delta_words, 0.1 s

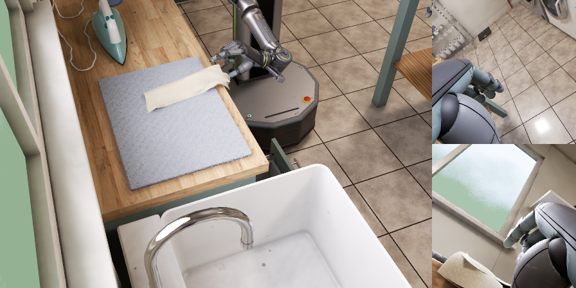R -18 986 1256, -89 25 -37, -23 -97 -10, 54, tips 18 6 148, 18 104 150, 7 52 88, -12 48 79, -25 46 71. L 706 873 1315, 0 100 0, -34 0 94, 114, tips 18 13 147, 25 -124 148, 5 -124 149, -15 -125 145, -33 -123 122. Camera 1879, -2 73 68, 100 3 0

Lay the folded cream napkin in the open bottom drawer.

R left 1 up 20 near 4 ccw 2 tipright 1 close 2t500502500i500500500m501500500r500500500l500501500 L right 0 tipaway 0
